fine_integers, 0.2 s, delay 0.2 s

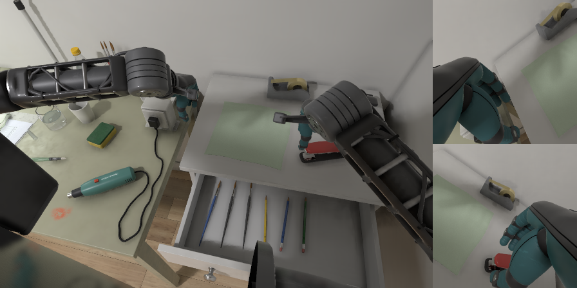R 478 -250 1031, 0 0 -100, 100 -4 0, 40, tips 15 20 124, 21 74 125, 4 76 125, -12 75 122. L 507 43 1038, 0 0 -100, -100 4 0, 39, tips 15 -20 124, 21 -73 125, 4 -75 125, -12 -75 122. Base. Camera 70 -158 1523, 57 17 -80, 22 -97 -5
47784,-24961,103123,-22647,-21719,-50,4018,1512,1967,12404,2094,7418,12483,407,7551,12489,-1243,7523,12176,50728,4337,103768,21709,-22653,-34,3919,1533,-2015,12406,2086,-7323,12516,413,-7544,12487,-1237,-7502,12168,0,0,0

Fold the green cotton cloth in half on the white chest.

48140,-23680,98028,-22828,-21582,-87,4011,1512,1867,12404,2094,7518,12483,408,7370,12526,-1246,7565,12172,49450,2272,97567,21583,-22832,0,4019,1533,-1915,12406,2086,-7423,12516,411,-7416,12540,-1240,-7483,12165,-16,1,0
